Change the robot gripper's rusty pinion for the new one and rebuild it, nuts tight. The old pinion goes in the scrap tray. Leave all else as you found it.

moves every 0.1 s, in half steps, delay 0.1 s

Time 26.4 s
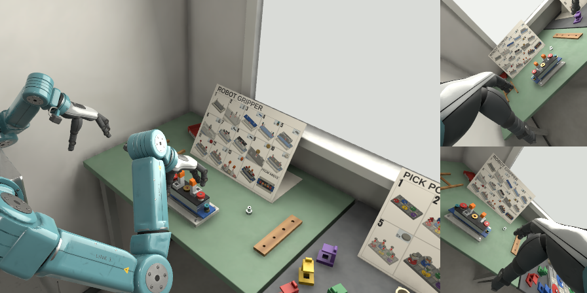C534 R480677459500600500574500567096t515488623i521606624m504606625e465672384 L407670506500600500426500433096t515512623i521394624m504394625e337668512

hold
B504498500
B514492500
B528485500
B539479500
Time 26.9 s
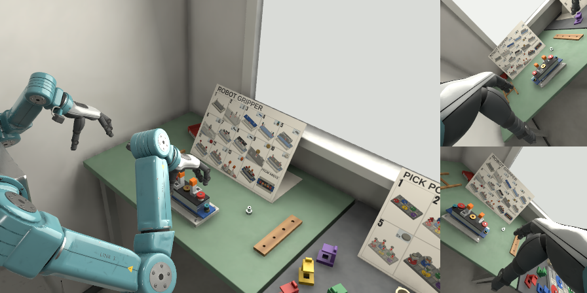C534 R486676460500600500574500567096t515488623i521606624m504606625e472672386 L413670507500600500426500433096t515512623i521394624m504394625e343668514

B546475501
B547474501
B543476500
B535481500
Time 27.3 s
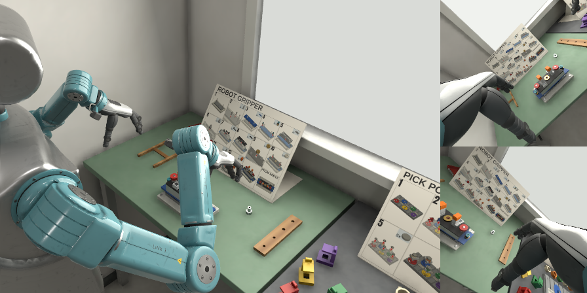C534 R509677466500600500574500567096t515488623i521606624m504606625e495672391 L436671513500600500426500433096t515512623i521394624m504394625e366668519

B524487500
B510494500
hold
hold
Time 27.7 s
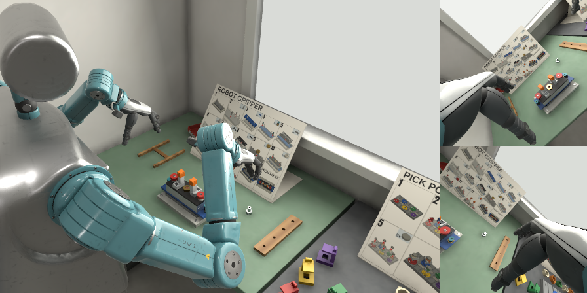C534 R516677467500600500574501567096t515488623i521606624m504606625e502672393 L443670515500600500426500433096t515512623i521394624m504394625e373668520

hold
hold
hold
hold
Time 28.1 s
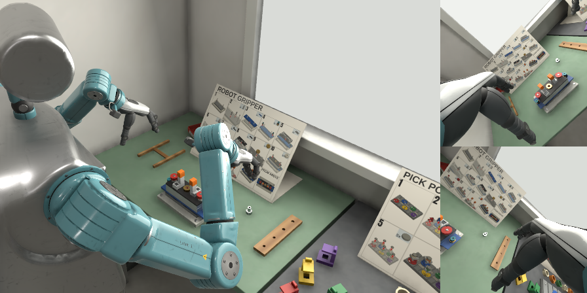C534 R516677467500600500574500567096t515488623i521606624m504606625e502672393 L443670514500600500426500433096t515512623i521394624m504394625e373668520

hold
Li499500500m500505500
Li497500500m500529496
Li496500500m501553477
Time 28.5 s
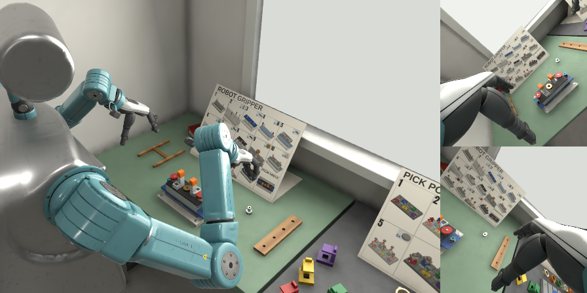C534 R516677467500600500574500567096t515488623i521606624m504606625e502672393 L443670514500600500426500433096t515512623i520394624m504404625e373668520

Li495500500m502552460
Lm501530456
Lm501510472
Lm501501489
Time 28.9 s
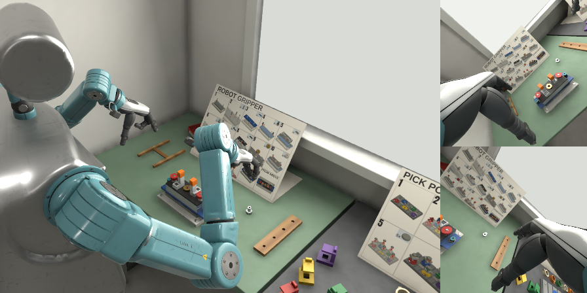C534 R516677467500600500574500567096t515488623i521606624m504606625e502672393 L443670514500600500426500433072t515512623i515395624m506456578e373668520

Lm500501497
hold
hold
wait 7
R510500489 L516496502t500497501i500508502e511488510
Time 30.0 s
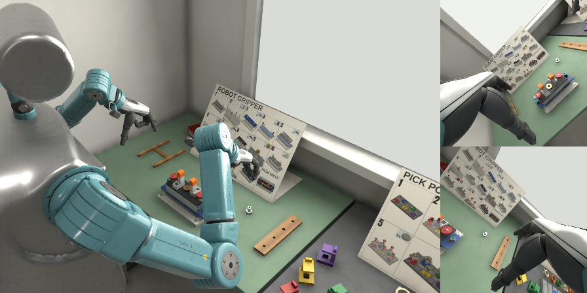C534 R516677467500600500574500567096t515488623i521606624m504606625e502672393 L443670514500600500426500433072t515512623i515395624m506457575e373668520

R524502475 L536492505500498500500t500492502i500514502e527474520
R548502453 L566486508500496500500t500489501i500516501e552456530
R565502435 L592480510500494500500t500488501i500512500e572442531
R570502424 L603476514500494500500t500490500i500510500e579432528
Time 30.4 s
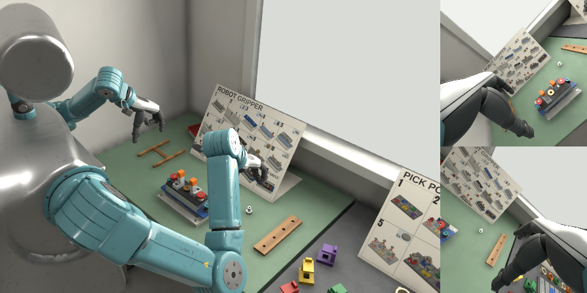C534 R525677458500600500574500567096t515488623i521606624m504606625e505671383 L455668516499600500427500431051t515501625i515412625m506457575e383660526

R564502423 L601476513500494498500t500490500i500505500e574432519
R548500441 L577482510500494498500t500490500i500504500e557452509
R532498462 L549488508t500491500i500504500
R515500482 L524496504t500490500i501514499m500500498
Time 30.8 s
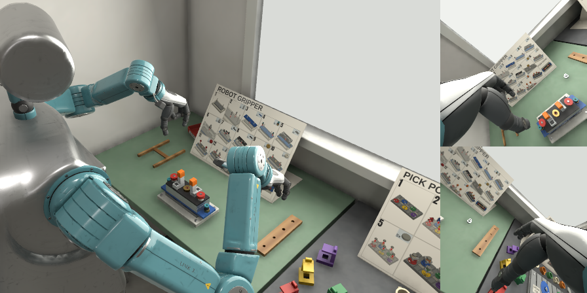C534 R536677446500600500574500567096t515488623i521606624m504606625e506670370 L472664518499600500430500428036t515489625i515419626m506457575e396649528

R505500495 Lt500502500i500502500m500500499
Lt500499500
Lm500500501
hold
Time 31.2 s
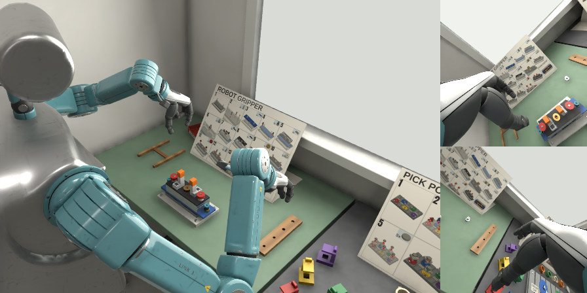C534 R536677445500600500574500567096t515488623i521606624m504606625e507670370 L473664518500600500430500428032t515486625i515421626m506457574e397649528

R498506502e500508502 L498508502e501516496
R498518502e501522504 L498520502e505536495
R500534502e503536505 L500536500e509552493
R502544500e504546503 L502544500e511562494
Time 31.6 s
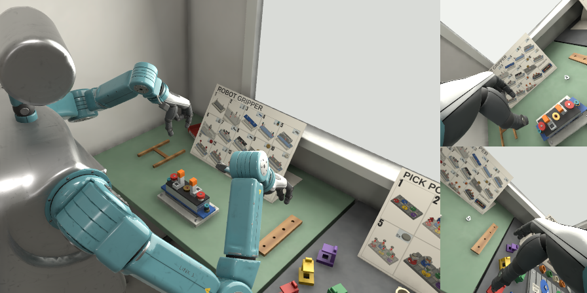C534 R536681445500600500574500567096t515488623i521606624m504606625e507674370 L473668519500600500430500428032t515486625i515421626m506457574e397656527

R502554500e500550500 L502554500e509568491
R500552500e500550498 L500554500e507564493
R500546500e504546501 L500546500e509556497
R500544500e506546501 L500544500e510556498
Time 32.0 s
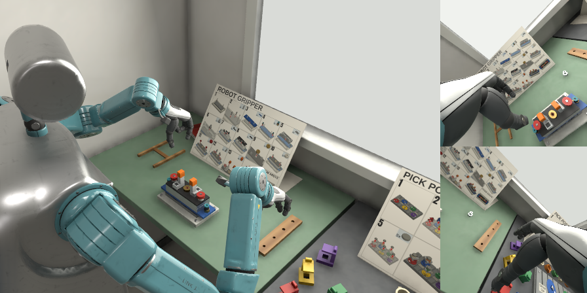C534 R536692445500600500574500567096t515488623i521606624m504606625e507685370 L473679519500600500430500428032t515486625i515421626m506457574e399670526

R500544500500500502500e506546503 L500544500e512556498
R500544500e506546503 L500544500e512554500
R500542500e506546503 L500542500e512550504
R500542500e506546503 L500542500e509546507
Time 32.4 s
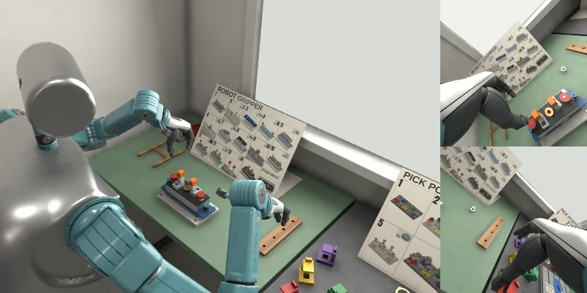C534 R536702445499600500574501567096t515488623i521606624m504606625e508695370 L473689519500600500430500429032t515486625i515421626m506457574e401682526

R500542500e506546503 L500542500e506538515
R500542500e506546503 L500542500e503532521
R500542500e506546503 L500542500e503528523
R500538500e508544503 L500538500e505526521
